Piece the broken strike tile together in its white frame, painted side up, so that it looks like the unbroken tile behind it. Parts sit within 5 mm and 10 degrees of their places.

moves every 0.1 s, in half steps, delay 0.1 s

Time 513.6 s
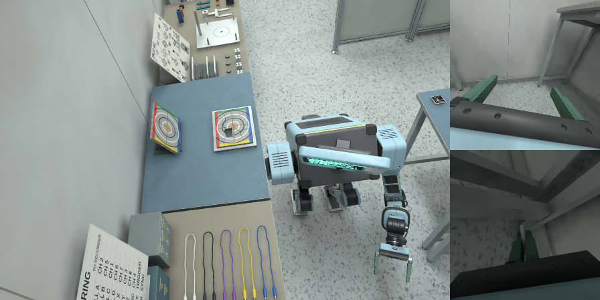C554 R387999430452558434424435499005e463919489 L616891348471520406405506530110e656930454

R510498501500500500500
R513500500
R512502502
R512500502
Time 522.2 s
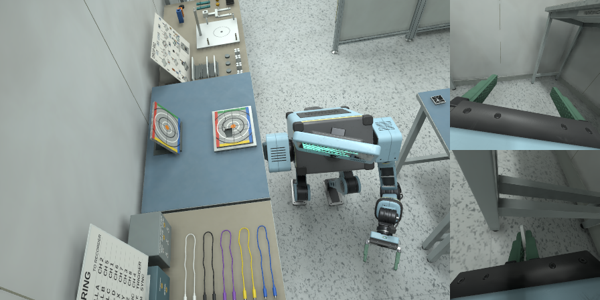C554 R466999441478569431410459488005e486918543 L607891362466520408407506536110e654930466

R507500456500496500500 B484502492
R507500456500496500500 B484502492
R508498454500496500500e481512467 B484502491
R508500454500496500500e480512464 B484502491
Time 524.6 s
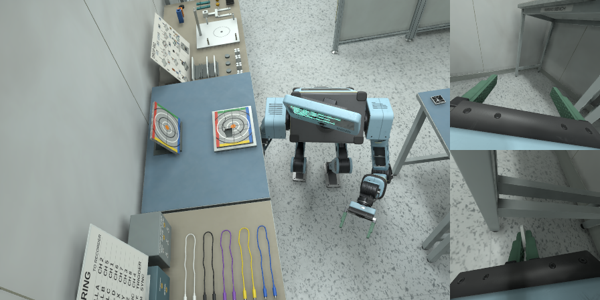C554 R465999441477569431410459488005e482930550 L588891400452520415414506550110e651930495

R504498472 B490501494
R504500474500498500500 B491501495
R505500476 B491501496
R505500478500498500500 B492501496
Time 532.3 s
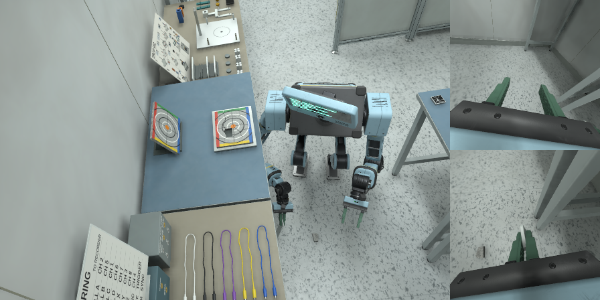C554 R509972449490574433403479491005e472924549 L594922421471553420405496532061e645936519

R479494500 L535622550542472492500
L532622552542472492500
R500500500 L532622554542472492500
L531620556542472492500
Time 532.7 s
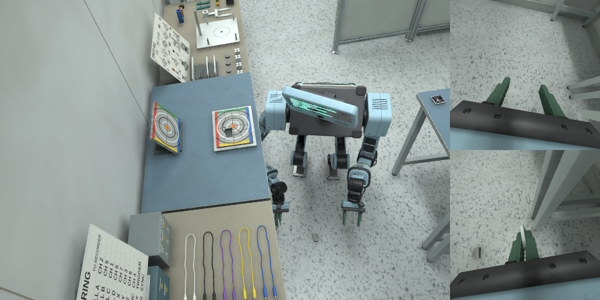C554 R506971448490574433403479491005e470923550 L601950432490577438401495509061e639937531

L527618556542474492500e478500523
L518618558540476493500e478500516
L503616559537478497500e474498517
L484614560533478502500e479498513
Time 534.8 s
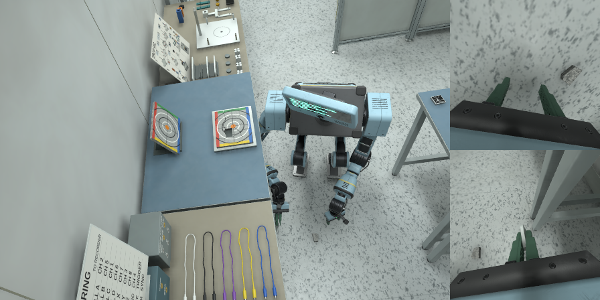C554 R506971448490574433403479491005e470923550 L591999469500600500407500465061e632936528

hold
B501501497
B504504486
B510509469
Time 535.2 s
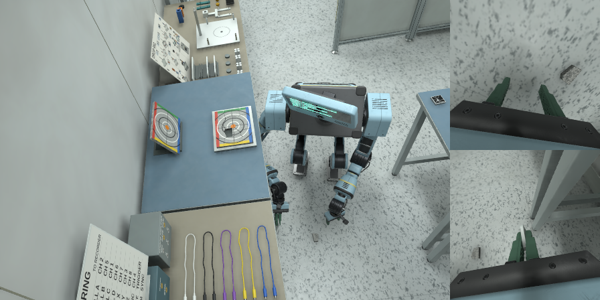C554 R504971449489574434403479492005e470923551 L589999468500600500406500466061e632936527

B515513454
B519516443
B521517438
B520517439
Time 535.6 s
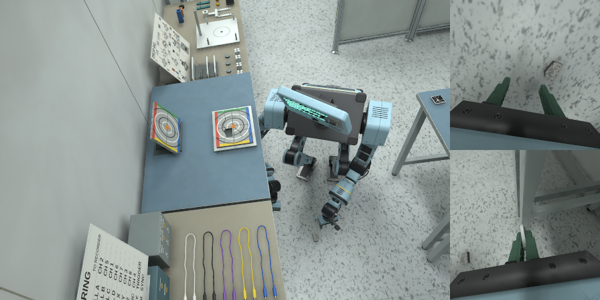C554 R488971455478574436403479508005e471923561 L575999460500600500402500482061e626936511

B517515447
B513511460
B508507476
hold
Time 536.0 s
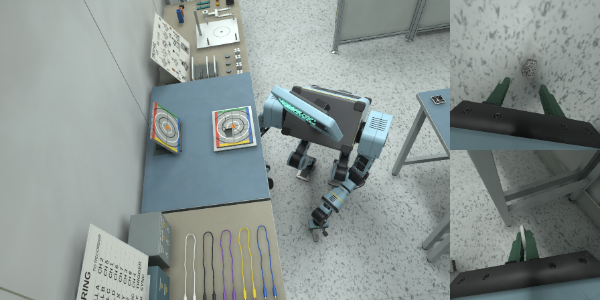C554 R476971461470574440405479521005e473923569 L563999455500600500400500495061e621936499

hold
hold
hold
hold
L501512498
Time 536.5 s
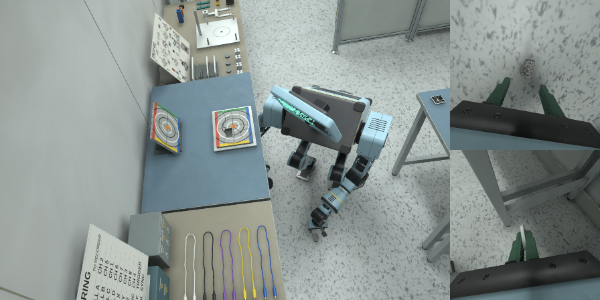C554 R476971461470574440405479521005e473923569 L563999455500600500400500495061e621936499

L499524496500498500500
L498538493500496500500
L497548491500494500500
L499544491
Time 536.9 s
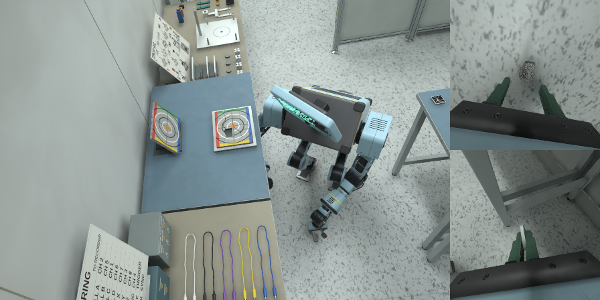C554 R476971461470574440405479521005e473923569 L563999454500600500400500493061e617936495

L500528494499498502500
L501514496
hold
hold
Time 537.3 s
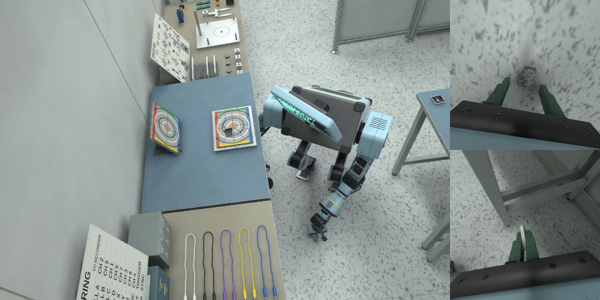C554 R476971461470574440405479521005e473923569 L563999453499600500400499491061e614935493

L499500502
hold
hold
L500512500501498498492
L500524500
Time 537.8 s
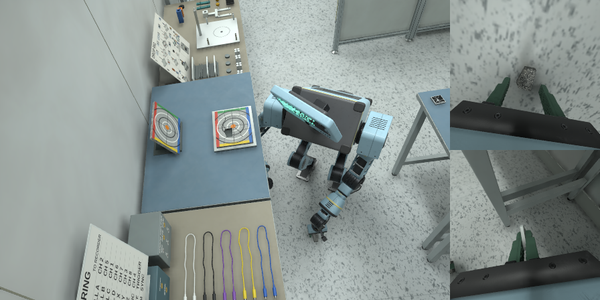C554 R476971461470574440405479521005e473923569 L563999453500600500400500490054e613935492

L498526499
L500526500
L501522498
L500516500
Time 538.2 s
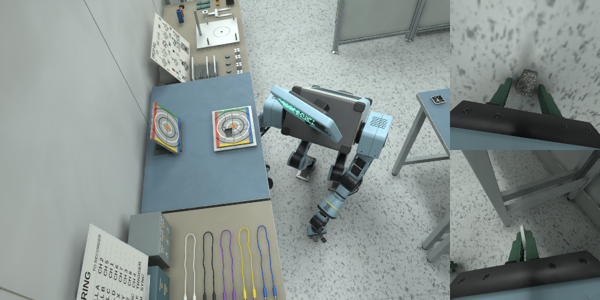C554 R476971461470574440405479521005e473923569 L563999453500600500400500490053e609933489

hold
hold
L502502501
hold
L502500501500500500460
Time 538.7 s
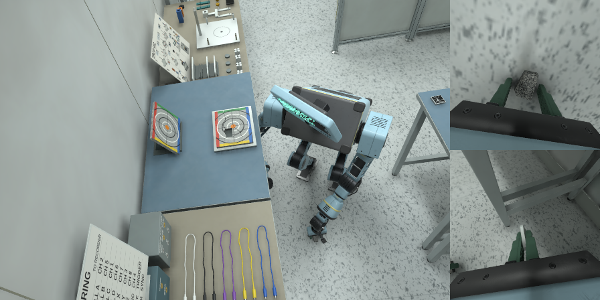C554 R476971461470574440405479521005e473923569 L563999453500600500400500490052e608933488

L502500501498500499460
L500500500500500500460
L500500500500500500490
L500500500500500500490
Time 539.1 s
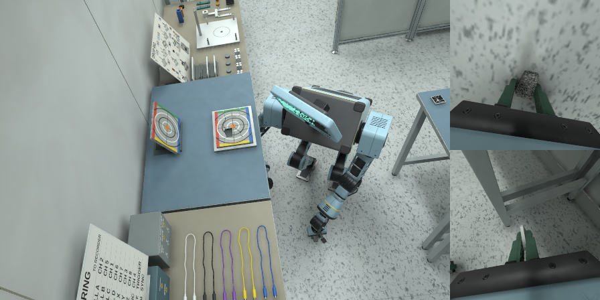C554 R476971461470574440405479521005e473923569 L563999453500600500401500490036e609933488

L500490500500500500490
L500476500
L500458500
L498440499
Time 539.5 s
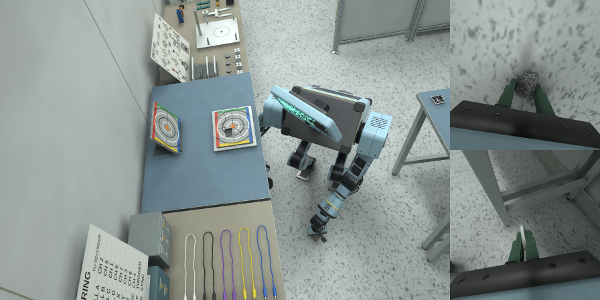C554 R476971461470574440405479521005e473923569 L563999453500600500400500490036e613935492

L498424499
L500416500
L500420500e526506518
L500434500e520502510
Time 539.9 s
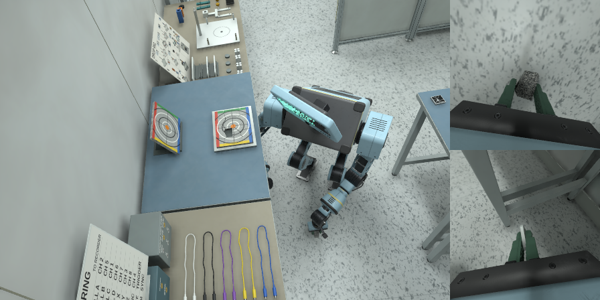C554 R476971461470574439405479521005e473923569 L563999453500600500400500490036e620936499

L500462500
L500488500
hold
hold
hold
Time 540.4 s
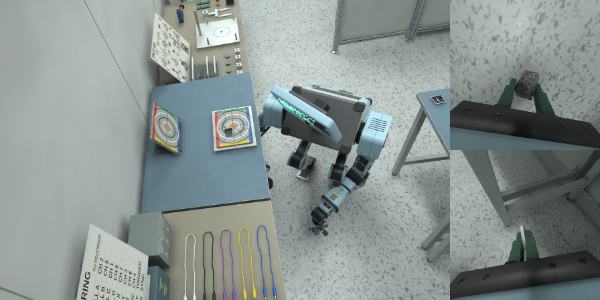C554 R476971461470574440405479521005e473923569 L563999453500600500400500490036e621936500

B499500501
B492500508
B480501521
B466502536
B454502549
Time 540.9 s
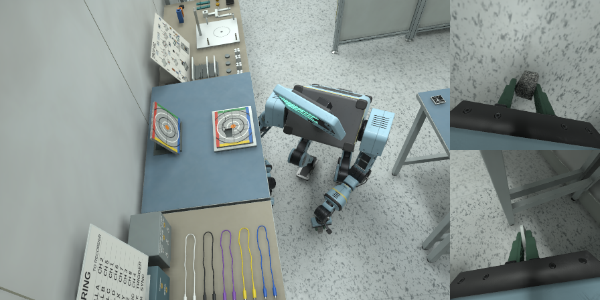C554 R487971461474574438403479515005e477923568 L574999458500600500401500484036e630936508

B446501558
B441501563
B441501563
B444501560
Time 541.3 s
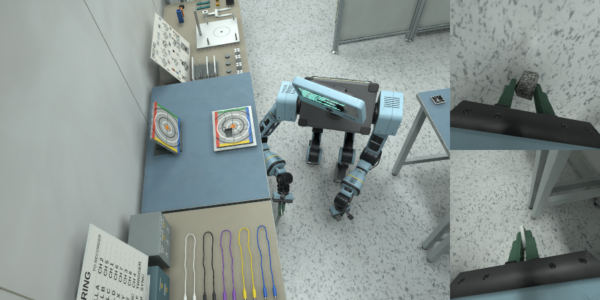C554 R520971466486574434402479497005e491923569 L606999479500600500406500466036e651936539

B451501552
B461501542
L500500500501500498500 B474501529
B488500514
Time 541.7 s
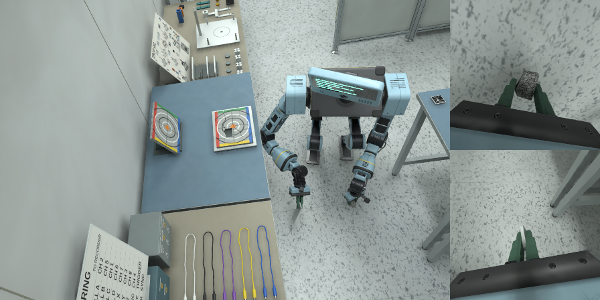C554 R543971473495574433404478484005e500923571 L626999498500600500411500454036e663936563

B493501501
B485505492
B471510485
B458515480
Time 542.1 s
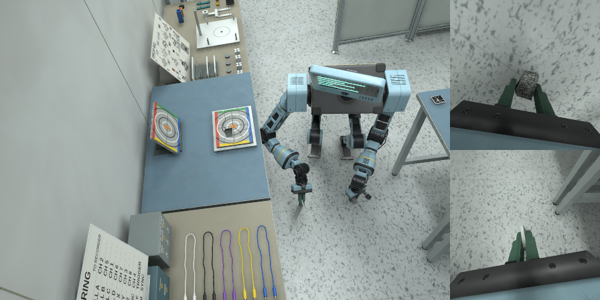C554 R543971481494574433403479485005e502923580 L627999504501600500411501455036e665936568

B449518477
B445519476
L500500500 B446519475
B450517476
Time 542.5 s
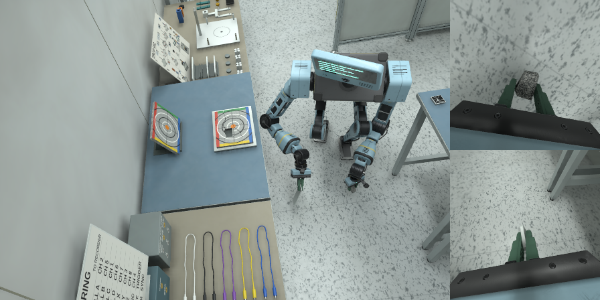C554 R544971505490574433403479492005e508923602 L629999523501600500408500461036e670936582

B458515480
B469511486
B482506492
hold
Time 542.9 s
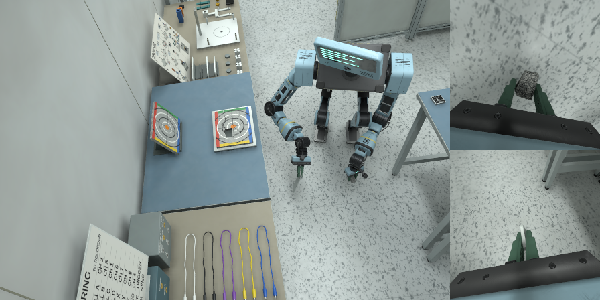C554 R546971526486574434402479497005e517923629 L632999538500600500406500467036e678936598

hold
hold
hold
hold
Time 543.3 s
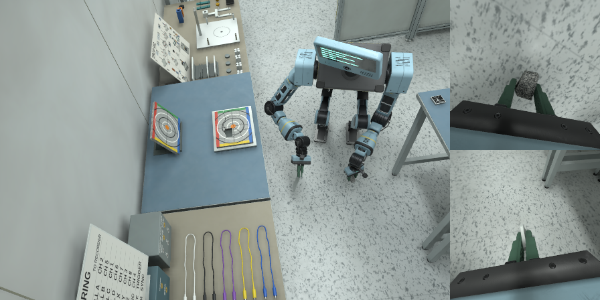C554 R546971525486574434402479497005e517923629 L632999538500600500406500466036e678936597

hold
R500498500 L500498500
R500492500e507500504 L500492500e497494503
R500486500e512498508 L500486500e494490506
R501480502e514492509 L500480500e491484508
R500474500e512486508 L500472500e493478508
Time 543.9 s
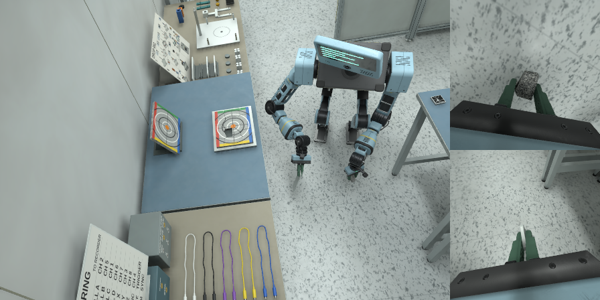C554 R546968526486574434402479497005e519922630 L632999538500600500406500466036e677934599

R500466500e511480505 L500464500e494472506
R500458500e510474507 L501460498e494466506
R500452500e510468507 L499454498e494462506
R500448500e511466505 L498448499e494460506
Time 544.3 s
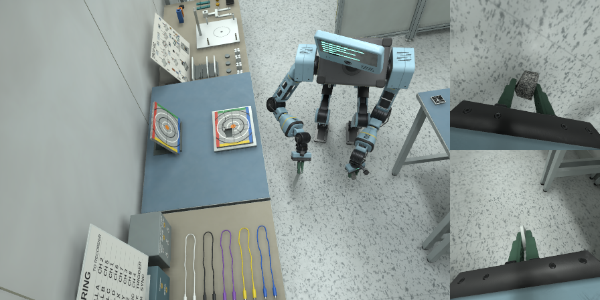C554 R546959525486574434402479497005e521916631 L632999538500600500406500467036e675927600

R500448500e511464505 L500448500e496460507
R501454498e511462505 L501456498e496458505
R499456498e509460505 L499458498498500499500e495456503
R498458499e509458505 L499456498e495454503
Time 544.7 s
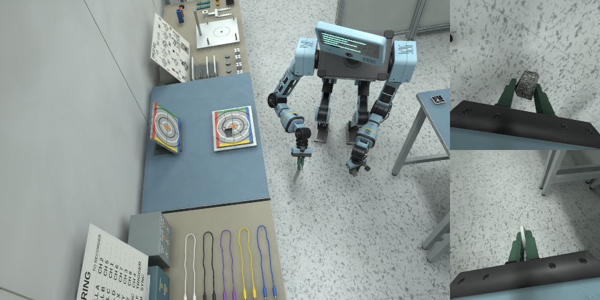C554 R546948525486574434402479497005e524908632 L632990538500600499406500466036e674918601

R500458500e511458505 L500458500e496454501
R502458501e511458505 L500458500e498452501
R500460500e509456505 L501460498e496452499
R500460500498500499500e509456505 L501458498e496452501
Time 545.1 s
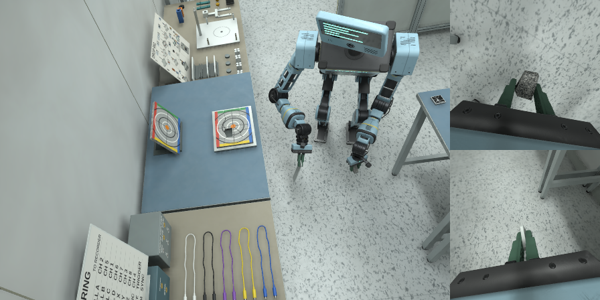C554 R546939525486574434402478497005e526898633 L632981537501600499406500467036e673907601

R500460500e509458505 L500460500e496452501
R500458500e510456503 L500458500e496452501
R500458500e508456502 L500460500e496452499
R500462500e508458502 L500462500e496452499
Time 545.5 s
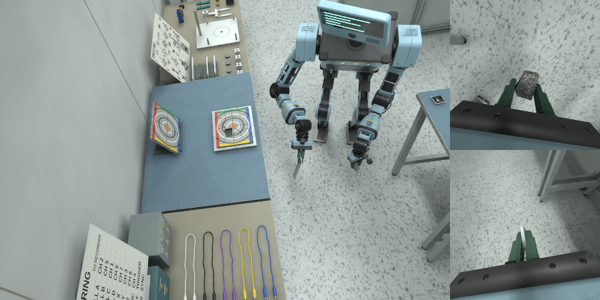C554 R546930525486573433402479497005e528889634 L632972537501600499406500467036e672897601

R500460500e508458502 L500458500e496454501
R500458500e508458502 L498456499e498454501
R500460500e508460502 L500462500e498454499
R500462500e508460502 L500464500e498456499
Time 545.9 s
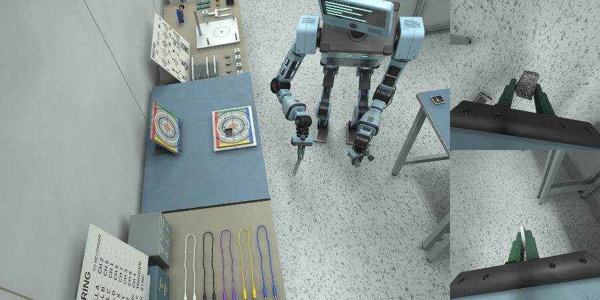C554 R546921525486573433402479497005e529879635 L632963537501600499406500467036e671886601

R500462500e508460502 L501462498e498456499
R500462500e508460500 L500462500e498456501
R500462500e506460500 L500462500e498456501
R500462500e506460502 L500462500e498458501
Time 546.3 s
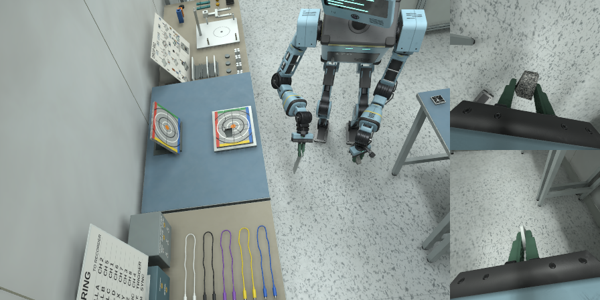C554 R546912525486573433402479497005e531871635 L632954537500600499406500466036e671877601

R502460501e506462502 L500460500e498458501
R502460501e506462502 L500460500e498460501
R500462500e506462502 L499462502e498460501
R500462500e506462502 L499460502e499460502
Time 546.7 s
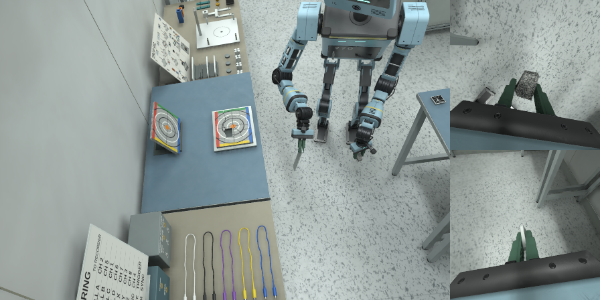C554 R546904525486573433402479497005e532862635 L632946537501600499406500467036e670867601

R500462500e506462500 L500462500e498460501
R498460499e506462500 L501462498e498460501
R498460499e504462501 L500460500e498460501
R500460500e504462501 L500458500e498460501
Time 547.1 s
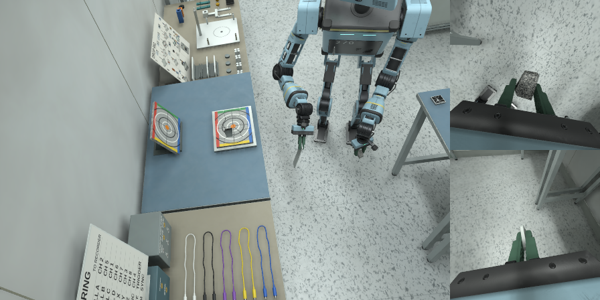C554 R546895525486573433402479498005e533854636 L632937537500600499406500467036e670859601

R502458501e506462502 L500458500e498460501
R500456500e506462500 L500458500e498460501
R500458500e504462499 L500458500e498460501
R502462501e506462500 L500460500e498460499
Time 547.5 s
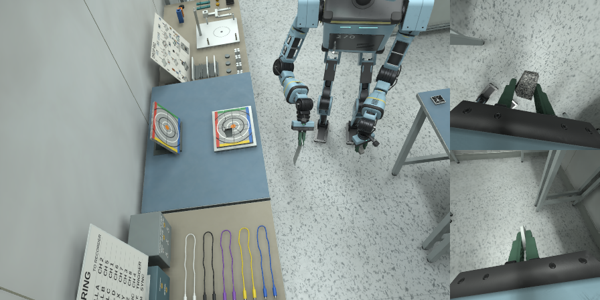C554 R546886525486573433402479497005e534845636 L632928537500600499406500467036e669850602

R502460501e506462500 L500460500e498458499
R500458500e506460500 L500458500e498458501
R498460499e506460502 L502458501e498456501
R499464502e508460502 L502464501e496454499
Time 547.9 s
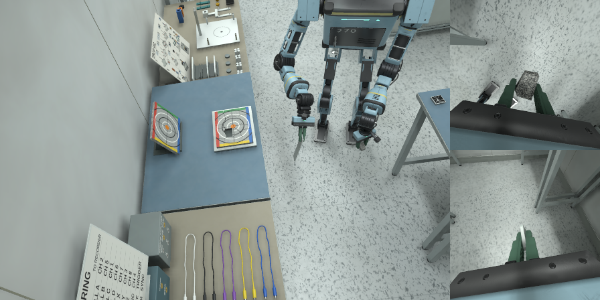C554 R546877525486573433402479498005e535837636 L632919537501600499406500467036e669840602

R499468502e510460503 L500470500e495452494
R500476500502500501500e510464501 L499474502e495456494
R501484502e510474501 L499480502e496470499
R503490503e508488502 L501490504502500501500e498484501
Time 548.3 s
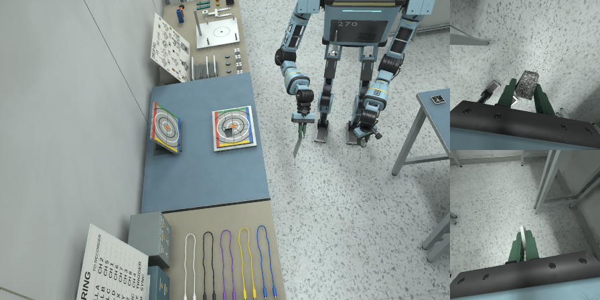C554 R546871525486574434402479497005e538829637 L632913538501600499406500467036e668831601

Re505498504 Le498494501
R500496500
R500498500 L500498500
hold
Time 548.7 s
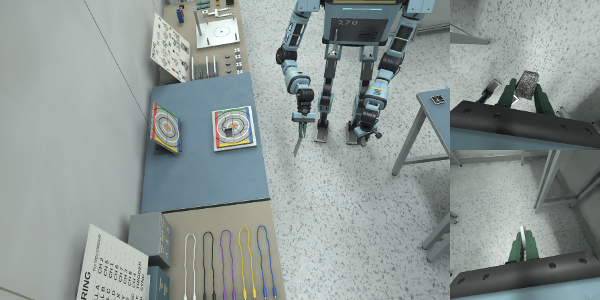C554 R546871525486574434402479497005e538829637 L632913538500600500406500467036e668830601

hold
R499482502502502494500 L498482493496504499500
R501466504504506489500 L495464488490508499500
R502446507506510481500 L493446483485512500500
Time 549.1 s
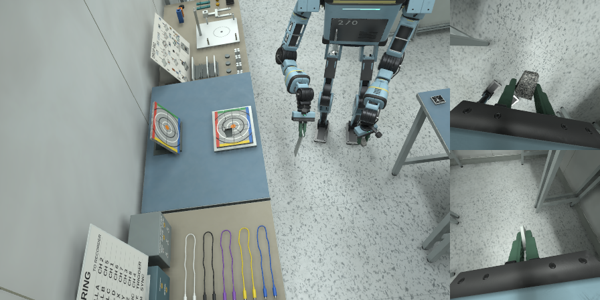C554 R546868526488575435401483499005e538828637 L632909537501600496405499469036e668831603

R503428509506514475500 L491430476480516498500
R503406511508518467500 L487408467473520498500
R504390514510522459500 L485390462470524497500
R503384518514528454500 L485382460468526496500
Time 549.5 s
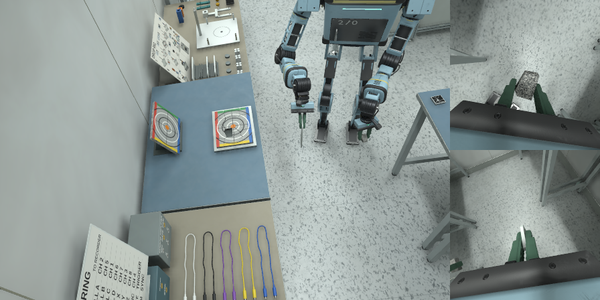C554 R547848529499581441401508512005e536827634 L629890530500597477401496485036e671833609

R499384523518532453500 L485384460468526496500
R492384527523540451500 L483384461468526496500e521502487
R482388530528546450500e492468437 L483382461467526498500
R471394533532554445500e458452445 L482380463466526500500
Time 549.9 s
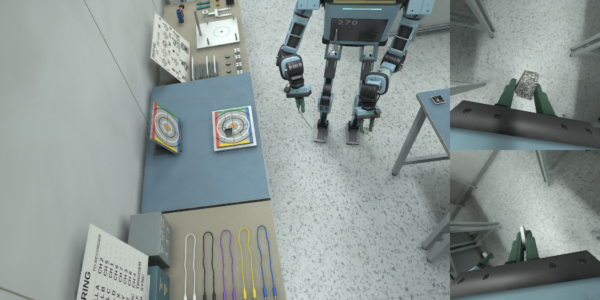C554 R545824535515587453418537543005e536822622 L626864522495589454400497506036e675833607

R458402535536560444500e432440462 L483380468466526500500
R443416537536562444500e416436487 L483378472467526505500
R431430535536566444500e408436514 L483376474468524509500
R423448533537568442500e407438536 L484376478467524511500
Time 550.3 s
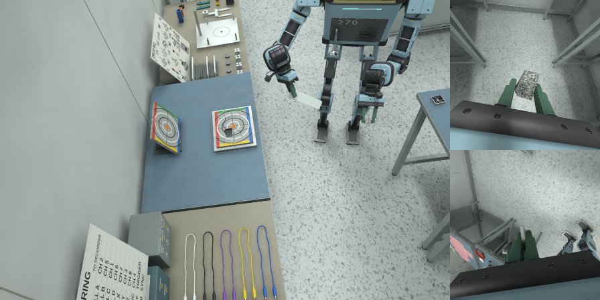C554 R536807542531588464460547579005e524813618 L623840516484576437403498523036e678833603

R420462530535566442500e410440556 L483376480467524513500
R418476527533564441500e417444573 L482374482469524513500
R422488524529562440500e432450578 L484378483469524512500
R430496518525554447500e461472559 L488394486472520510500
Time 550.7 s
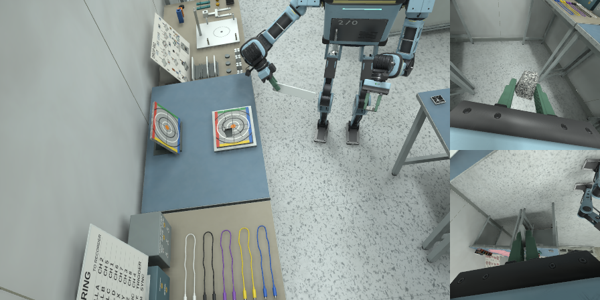C554 R516800549555575464529523593005e501797634 L618809512463554425410498544036e682830593

R441500513520544456500e485494535 L491412489476516509500
R460502509516532469500 L492436491483512507500
R473500506510522480500 L494456492490508505500
R487500502505512489500 L497478495495504503500
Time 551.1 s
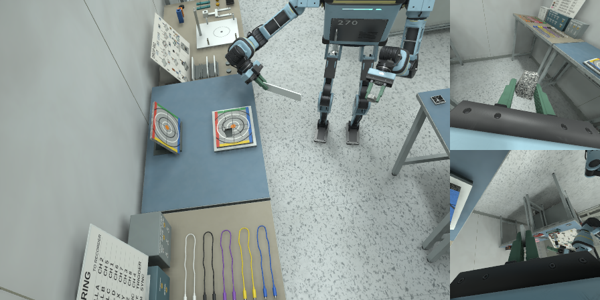C554 R506800551563565457556501583005e499796639 L617794510453542423415500552036e683828587

R496500501 L500492500
hold
hold
hold
Re488482513
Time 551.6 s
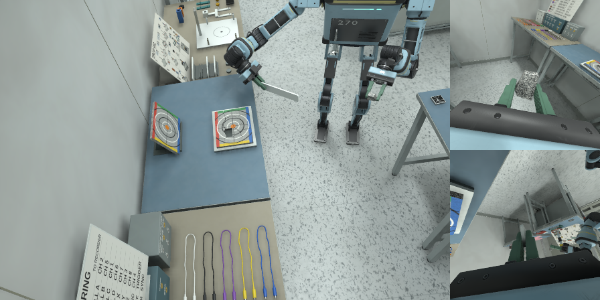C554 R506800551563564457557500582005e499797640 L617793510452541422415500553036e683828587

Re475464526
Re473458527
R500498500498500499500e473458525
Re476456522
